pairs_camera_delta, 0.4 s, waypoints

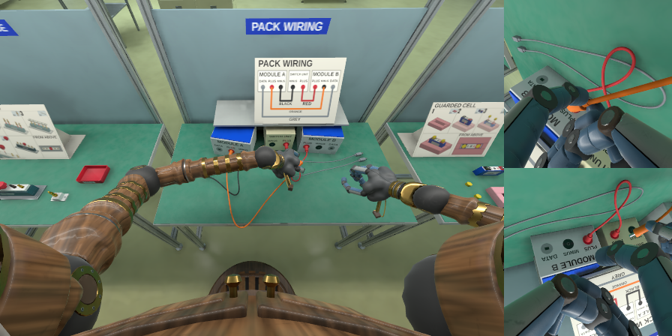R 412 33 793, -35 -20 91, -59 -71 -38, 0, tips 0 35 114, 25 0 179, 0 -8 139, -25 0 179. L 211 -4 899, 59 12 80, -37 92 13, 0, tips 0 -34 114, 12 0 178, 0 8 139, -12 0 178. Base. Head 0 56. Camera 877, 0 -56 -83

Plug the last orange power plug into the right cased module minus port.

R: position x=+89 y=-16 z=+6 rotation rx=-7.1 ry=-0.3 rz=+13.9 thumb thumb_x=+0 thumb_y=+0 thumb_z=+7 index index_x=+0 index_y=+0 index_z=+0 middle middle_x=+0 middle_y=-7 middle_z=-12 ring ring_x=+0 ring_y=+0 ring_z=+0 | L: position x=+68 y=-19 z=+15 rotation rx=+4.3 ry=-13.4 rz=-9.6 thumb thumb_x=+0 thumb_y=+0 thumb_z=+6 index index_x=-12 index_y=+0 index_z=-7 middle middle_x=+0 middle_y=+7 middle_z=-12 ring ring_x=+13 ring_y=+0 ring_z=-8 | base forward=+0 left=+0 turn_left=+0.0
